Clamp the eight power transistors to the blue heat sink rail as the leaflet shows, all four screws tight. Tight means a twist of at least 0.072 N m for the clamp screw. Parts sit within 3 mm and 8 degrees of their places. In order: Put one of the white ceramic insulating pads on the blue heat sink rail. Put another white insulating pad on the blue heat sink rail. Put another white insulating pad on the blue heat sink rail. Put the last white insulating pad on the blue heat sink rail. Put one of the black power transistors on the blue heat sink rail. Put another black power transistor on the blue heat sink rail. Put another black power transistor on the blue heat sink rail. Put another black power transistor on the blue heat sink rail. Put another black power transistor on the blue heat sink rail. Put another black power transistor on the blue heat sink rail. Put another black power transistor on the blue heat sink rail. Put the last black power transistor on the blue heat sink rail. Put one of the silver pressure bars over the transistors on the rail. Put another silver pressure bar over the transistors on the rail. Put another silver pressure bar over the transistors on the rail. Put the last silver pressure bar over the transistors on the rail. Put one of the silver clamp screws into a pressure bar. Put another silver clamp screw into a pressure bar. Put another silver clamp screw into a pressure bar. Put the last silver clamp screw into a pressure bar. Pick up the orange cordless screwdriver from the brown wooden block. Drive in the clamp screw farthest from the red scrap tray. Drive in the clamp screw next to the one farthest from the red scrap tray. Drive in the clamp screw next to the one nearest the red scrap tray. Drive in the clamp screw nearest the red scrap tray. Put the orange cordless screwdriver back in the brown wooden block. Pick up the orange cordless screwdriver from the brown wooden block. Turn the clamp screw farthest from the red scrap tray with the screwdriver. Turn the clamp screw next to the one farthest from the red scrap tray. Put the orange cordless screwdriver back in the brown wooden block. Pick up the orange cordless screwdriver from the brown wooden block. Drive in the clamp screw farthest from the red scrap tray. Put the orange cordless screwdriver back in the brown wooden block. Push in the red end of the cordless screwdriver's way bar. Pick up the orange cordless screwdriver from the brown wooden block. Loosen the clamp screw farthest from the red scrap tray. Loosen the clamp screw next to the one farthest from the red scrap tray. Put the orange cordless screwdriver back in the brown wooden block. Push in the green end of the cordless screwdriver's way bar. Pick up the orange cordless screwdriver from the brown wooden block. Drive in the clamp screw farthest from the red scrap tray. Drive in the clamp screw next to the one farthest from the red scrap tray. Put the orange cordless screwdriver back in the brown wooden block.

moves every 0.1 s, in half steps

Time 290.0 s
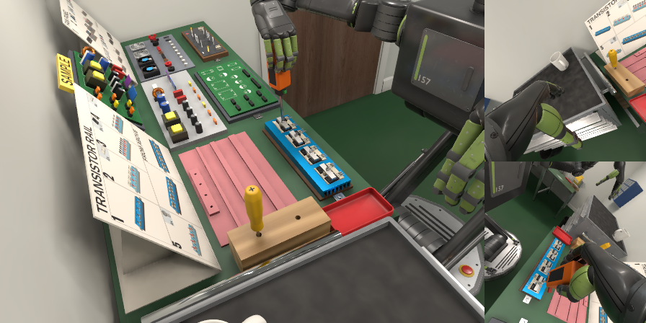C542 R512602448500600499542499409036t511518624i521567625m505571625r487573621l473566609e522591530 L559577325500600500587500549096t515512623i521394624m504394625r487393622l472396602e626585315

Rt520545482i499483494m499486495
hold
hold
hold
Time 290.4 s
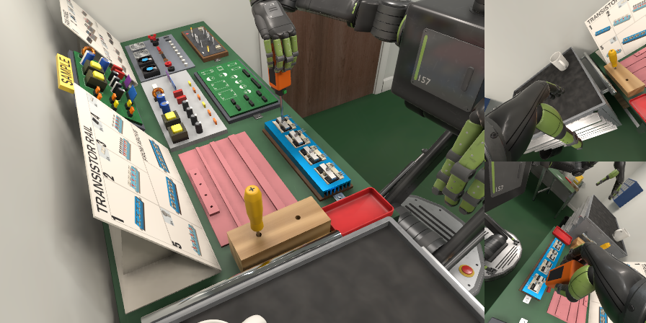C542 R512602448500600499542499409036t514518624i522568625m504571625r487571621l473566609e522591530 L559577325500600500587500549096t515512623i521394624m504394625r487393622l472396602e626585315

hold
hold
R501504502501494498500t515542485i498482495m499487496r500495499
R502498501500484500500t514534490i498487497m499489497r500497499
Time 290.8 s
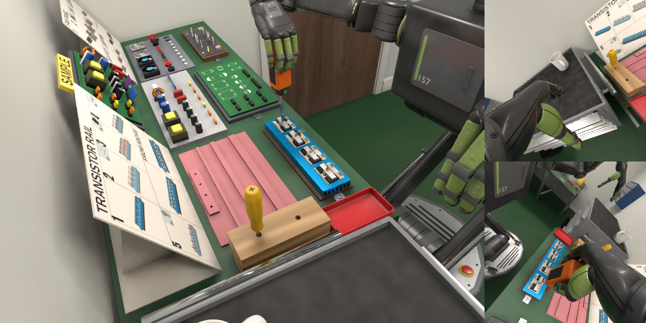C542 R512602448500600499546499411036t518519624i521569625m504571625r487570621l473566609e521591529 L559577325500600500587500549096t515512623i521394624m504394625r487393622l472396602e626585315

R502498501500482500500t509525494i499490497m499492497r500498500e495494490
R502500501500482500500t505519496i499491498m500493498
R504500501502490501500t502515497i500492498m500494498
Rt500513498i500493499m501495499
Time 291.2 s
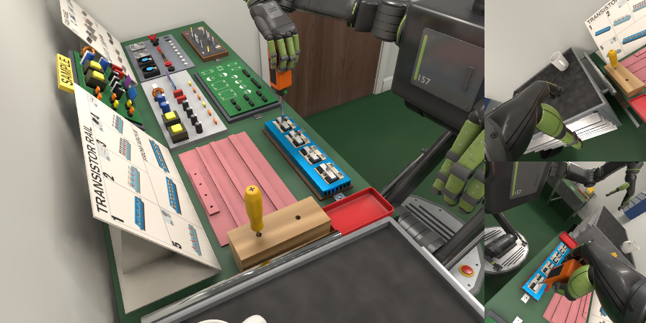C542 R512602448500600500556500417037t520518624i521571625m503570625r487569621l473566609e520590527 L559577325500600500587500549096t515512623i521394624m504394625r487393622l472396602e626585315

R501500502500502500500t499511499i500494499
Rt499510499m500496499
Rt498514498i500493499m500495499
R500500500t498527493i500486497m500492498r501498500
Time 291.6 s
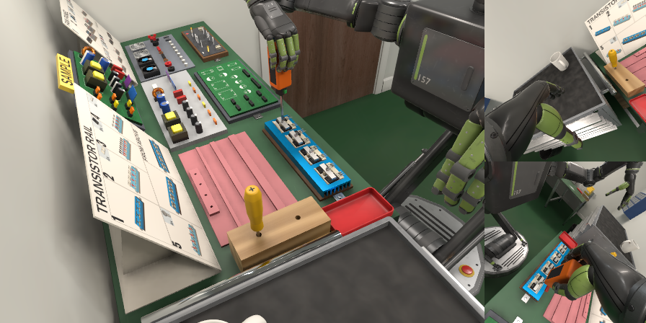C542 R512602448500600499556499417037t519518625i521571626m503570625r487569621l473566609e520590527 L559576325500600500587500549096t515512623i521394624m504394625r487393622l472396602e626585315

R500498500t500541485i499479493m501488496r501496499
R500496500t501543483i499477492m501487495r501495499
R499492502t501543483i500476492m501486495l500499500
R501482502
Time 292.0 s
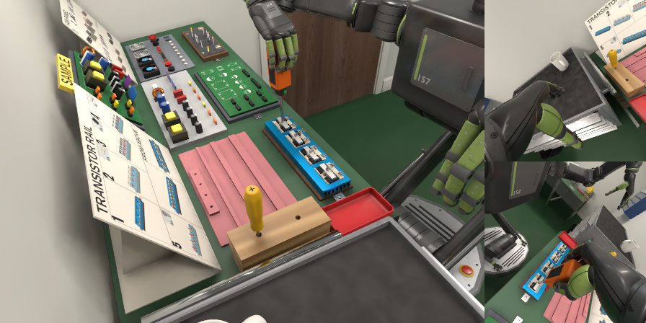C542 R511602448501600500556499417036t518520625i521570625m504570625r487570621l473566609e520590527 L559577325500600500587500549096t515512623i521394624m504394625r487393622l472396602e626585315

R506472500t500542483r501494499
R513468483501504502500m500485495
R520470462501510502500
R532480443501516502500
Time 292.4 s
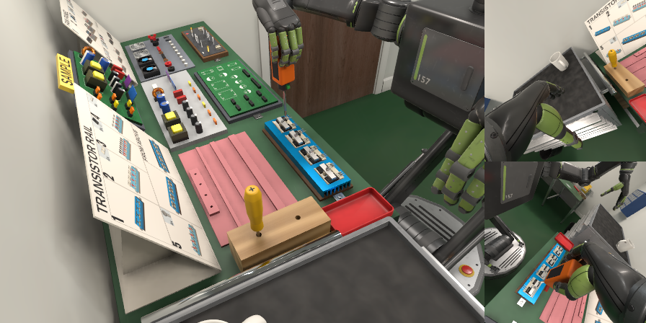C542 R514596443499600500551500414035t518520625i522570625m503570626r487570622l473565609e518587523 L559576325500600500587500549096t515512623i521394624m504394625r487393622l472396602e626585315

R540492431501520504500e490476470
R533504441501518504500
R522512461499514502500t499542483r501493498
R510510482
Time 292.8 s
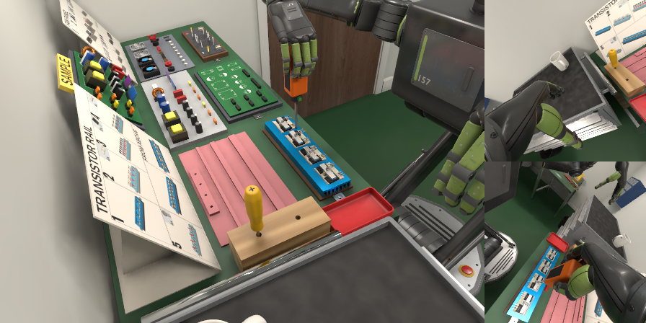C542 R520598431497600501541502409035t518520625i522570625m503570626r487570622l473565609e516584517 L559577325500600500587500549096t515512623i521394624m504394625r487393622l472396602e626585315

R503502497
hold
Rt498543483
R502496501
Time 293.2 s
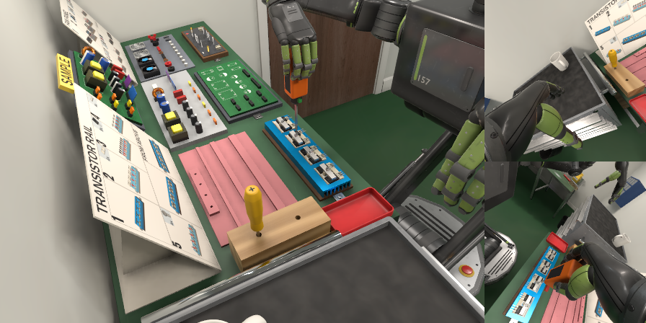C542 R520598431498600501540502409036t517520625i522570625m503570626r487570622l473565609e516584517 L559577325500600500587500549096t515512623i521394624m504394625r487393622l472396602e626585315

R501500498
R501504498
R501506498
R502506501
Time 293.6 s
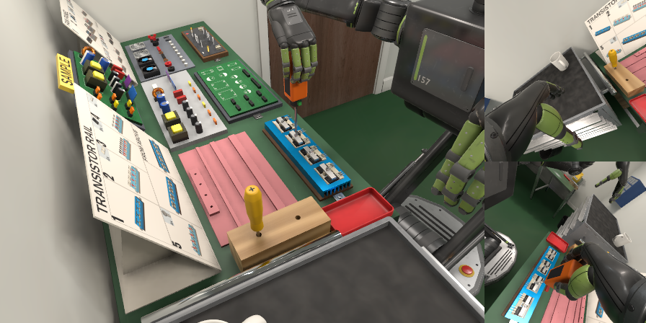C542 R520600431498600501541502409036t517520625i522570625m503570626r487570622l473565609e516585517 L559577325500600500587500549096t515512623i521394624m504394625r487393622l472396602e626585315

R504506501
R504506501
R503510503
R503514503t498542483
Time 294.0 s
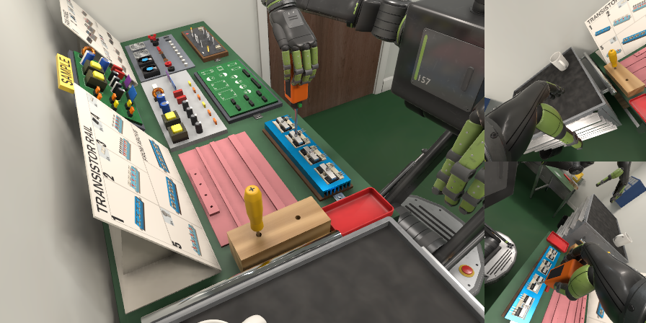C542 R520601431497600500540501409036t516520625i522570625m503570626r487570622l473565609e516585518 L559576325500600500587500549096t515512623i521394624m504394625r487393622l472396602e626585315

hold
R500514500
hold
R498514501i498479493r501493498
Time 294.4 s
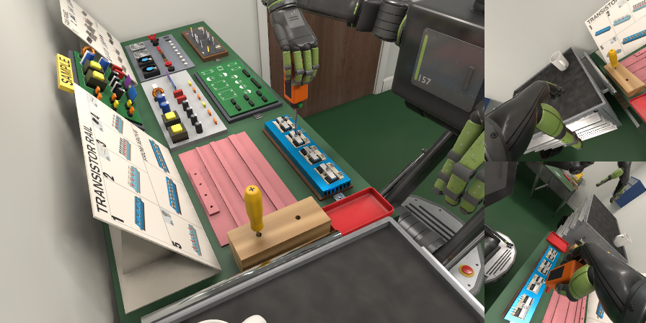C542 R520601430497600500540501409036t513519624i522568625m503570625r487571622l473565609e516586518 L560577325500600500587500549096t515512623i521394624m504394625r487393622l472396602e626585315

R499516502
Rt503544484
hold
R499516502
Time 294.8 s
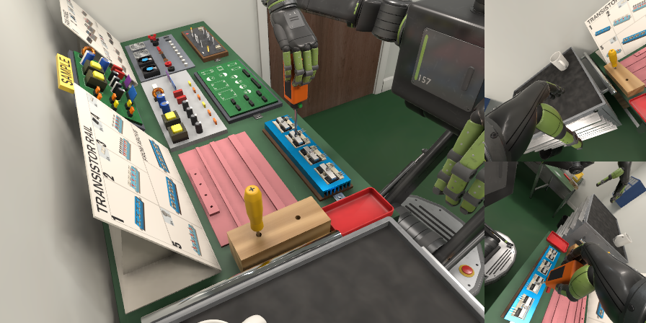C542 R521602430497600500540501409036t512519624i520569625m503570625r487571622l473565609e516586518 L560577325500600500587500549096t515512623i521394624m504394625r487393622l472396602e626585315

hold
Rt505544484
hold
hold
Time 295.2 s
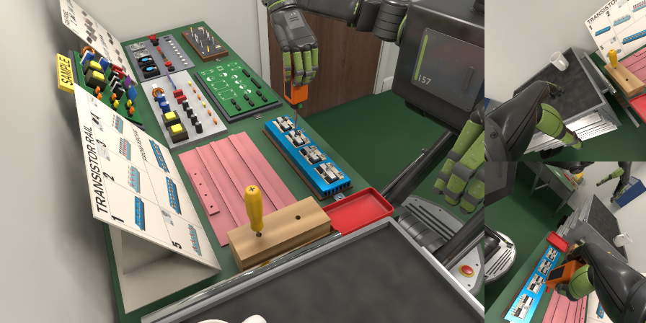C542 R521602430497600500540502409036t513519624i520569625m503570625r487571622l473565609e516586518 L560577325500600500587500549096t515512623i521394624m504394625r487393622l472396602e626585315

hold
hold
hold
hold
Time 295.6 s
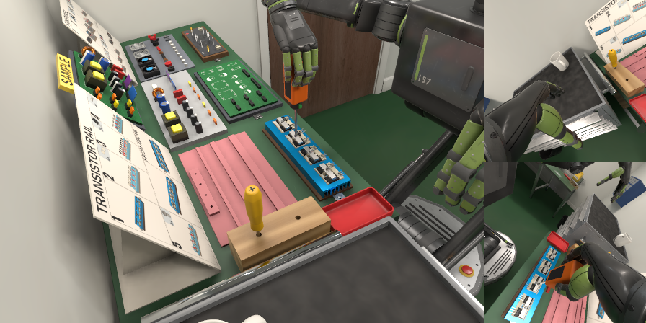C542 R520602430497600500540502409036t513519624i520569625m503570625r487571622l473565609e516586518 L560576325500600500587500549096t515512623i521394624m504394625r487393622l472396602e626585315

R499514502
hold
R501514502
hold
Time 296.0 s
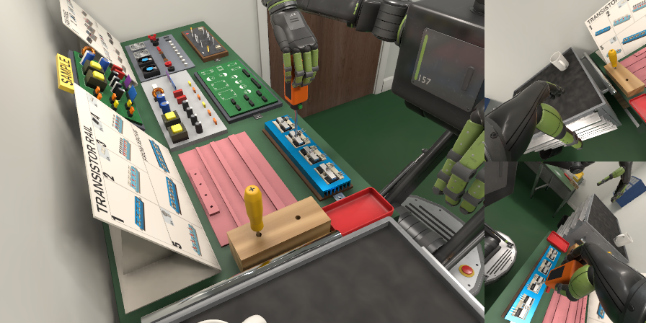C542 R521602430497600500540502409036t513519624i520569625m503570625r487571622l473565609e516586518 L560576325500600500587500549096t515512623i521394624m504394625r487393622l472396602e626585315

hold
hold
Rt506544484
Rt509545483i500481494r501492498
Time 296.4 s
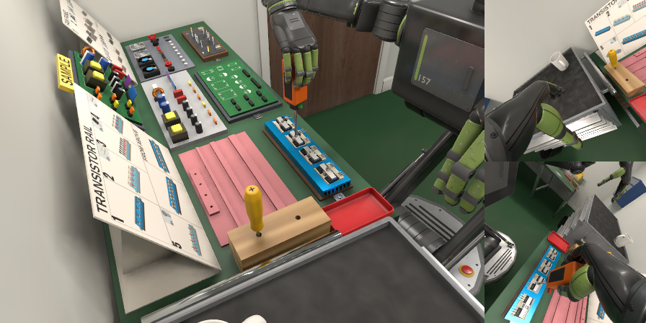C542 R521603431497600500541502409036t507518624i520566625m504570625r487573622l473565609e516586518 L559576325500600500587500549096t515512623i521394624m504394625r487393622l472396602e626585315

R502512501
Rt515546483i500484495r500492498
Rt519546483i500486496
Rt523547483
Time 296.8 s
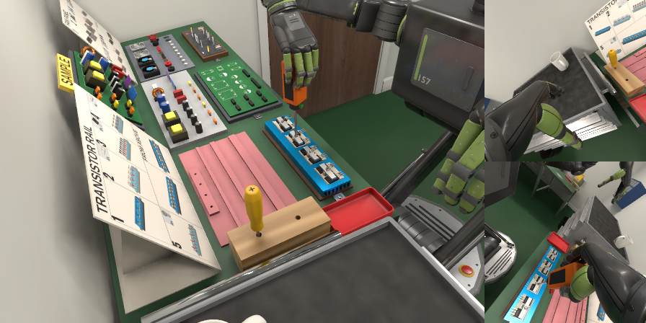C542 R521603430497600500542501409035t503517623i521564624m504570625r487574622l473565609e516586518 L559576325500600500587500549096t515512623i521394624m504394625r487393622l472396602e626585315

hold
Rt523547482r500492498
hold
Rt522547482i498485495m500485495
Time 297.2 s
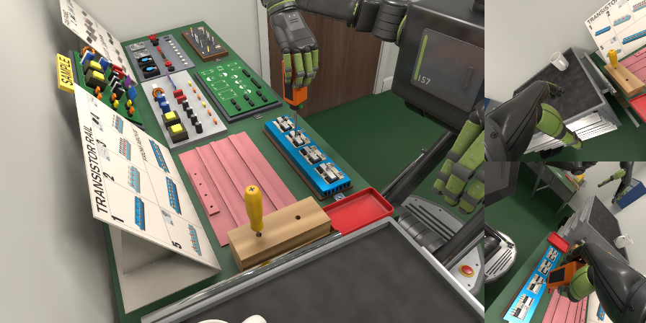C542 R520603430497600500542501409036t508517624i521566625m504571625r487573621l473565609e516586518 L559577325500600500587500549096t515512623i521394624m504394625r487393622l472396602e626585315

hold
hold
Rt520547482
hold
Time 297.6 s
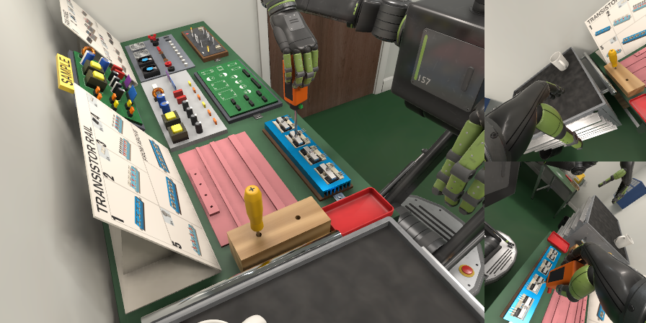C542 R520603430497600500542501409036t511518624i520567625m504571625r487572621l473565609e516586518 L559577325500600500587500549096t515512623i521394624m504394625r487393622l472396602e626585315

hold
hold
Rt518546481i500481494
hold
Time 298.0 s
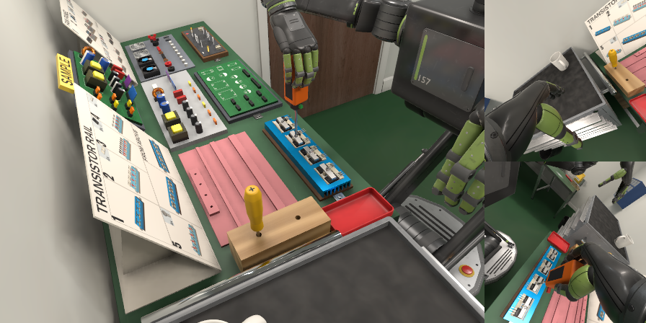C542 R520603430497600500542501409036t515518624i521568625m504570625r487571621l473565609e516586518 L559577325500600500587500549096t515512623i521394624m504394625r487393622l472396602e626585315

hold
hold
hold
Rt512545482i499479493
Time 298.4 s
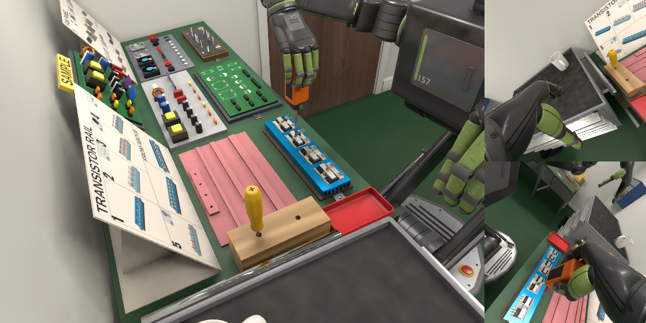C542 R521603430497600500542501409036t519519624i521569625m504570625r487570621l473565609e516586518 L559577325500600500587500549096t515512623i521394624m504394625r487393622l472396602e626585315

Rt511541485i498481494m500486495r500496500
R501504504502496499500t510533490i498485496m500488496r500498500
R500500506502488499500t508526493i499489497m500491497
R501500504500484500500t505521496i500491498m500492498r501498500
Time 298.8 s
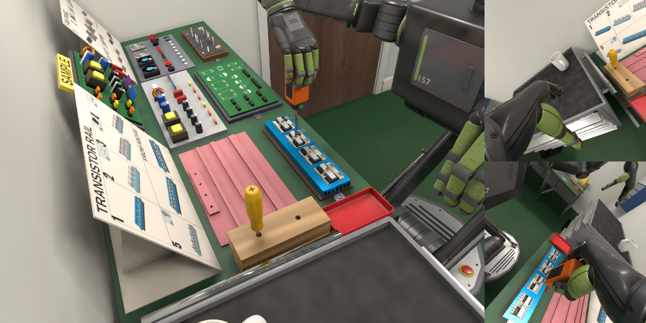C542 R520603430497600500549502413036t521519624i520570626m504570625r487570621l473565609e515586516 L559577325500600500587500549096t515512623i521394624m504394625r487393622l472396602e626585315

R501500504500486500500t502517497i500491498m500493498r501499500
Rt499514498i500492499
R501500502502498501500t497512498i501493499m500494499
Rt496511498m500495499
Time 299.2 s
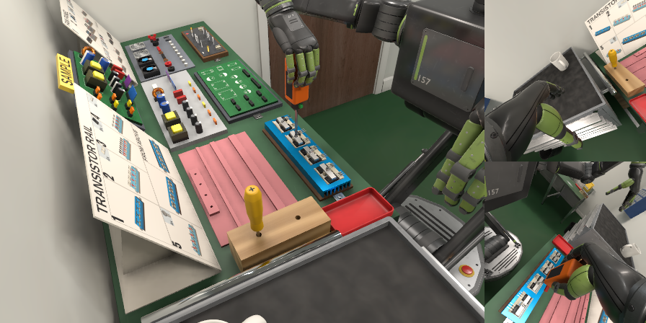C542 R520603431497600501553502416037t521518625i520570626m503570625r487569621l473565609e515587515 L559576325500600500587500549096t515512623i521394624m504394625r487393622l472396602e626585315

Rt496511498i500494499
Rt496515497i500492498m501494498
Rt497529492i500486496m501491497r500498500
R501498502t500543484i500478493m501487495r500496499
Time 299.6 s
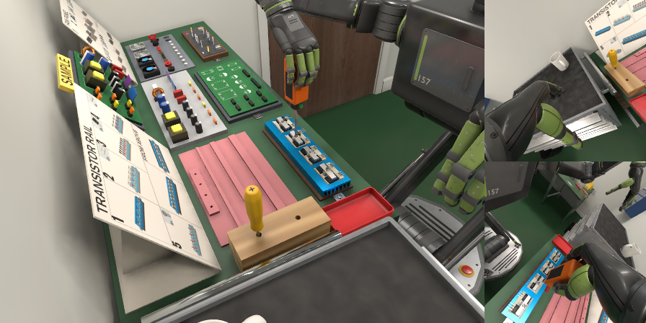C542 R520603431497600501553502415036t519518625i521569625m504570625r487570621l473565609e515587515 L559577325500600500587500549096t515512623i521394624m504394625r487393622l472396602e626585315

R502494501t500545483i499478493m500486495r501495499
R502490501i499477493
R502480501m501486495
R505470497t499543483i500477492
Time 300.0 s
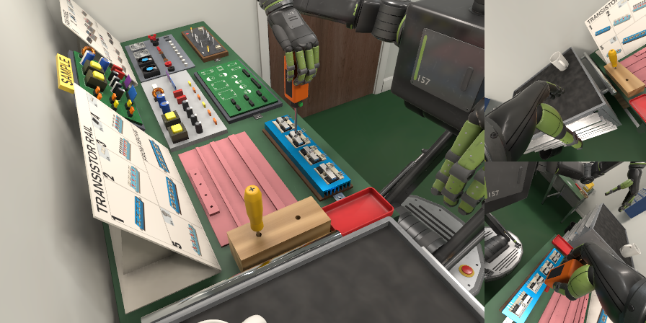C542 R520600431497600501553502415035t519519625i520570626m503570625r487570621l473565609e515586515 L559577325500600500587500549096t515512623i521394624m504394625r487393622l472396602e626585315

R512468483500504500500
R519470464499510502500
R528482444498514501500e495474467
R532496435498518501500
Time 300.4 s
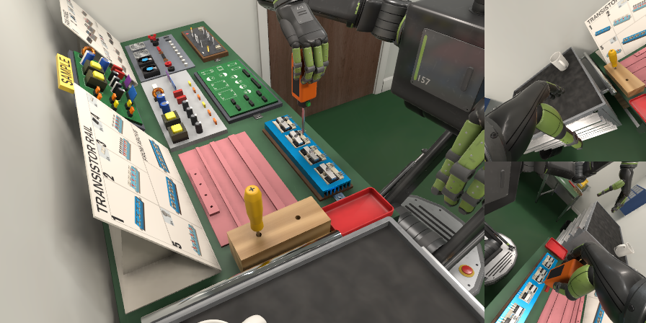C542 R525596421497600501546502411035t518519625i520570625m504570625r487570621l473565609e514582509 L559577325500600500587500549096t515512623i521394624m504394625r487393622l472396602e626585315

R529508446499514502500t498543483
R519514464499510502500
R508510486
hold
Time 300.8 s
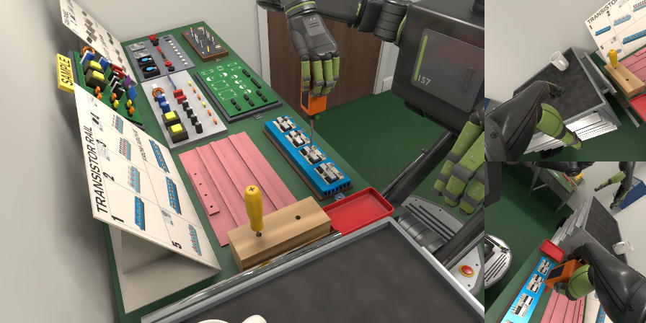C542 R528599414496600501540502409036t517519625i519570625m504570625r487570622l473565609e512580503 L559577325500600500587500549096t515512623i521394624m504394625r487393622l472396602e626585315

hold
Rt498543483r501494498
hold
hold
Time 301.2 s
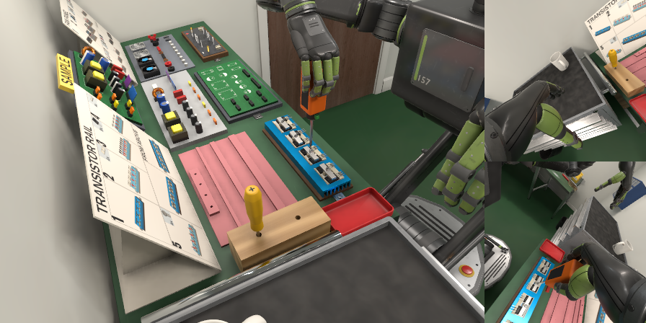C542 R528599414496600501540502409036t516519625i520570625m504570626r487571621l473565609e513580503 L559577325500600500587500549096t515512623i521394624m504394625r487393622l472396602e626585315

R500500500
R500508500
R502512501
R502510501
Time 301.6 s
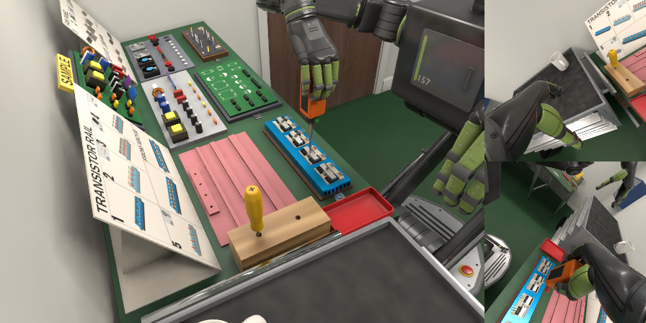C542 R528601414496600501540502409036t515519625i520570625m504570626r487571621l473565609e512581503 L559577325500600500587500549096t515512623i521394624m504394625r487393622l472396602e626585315

R502508501
R502510501
R502514501
R499514502500500500500
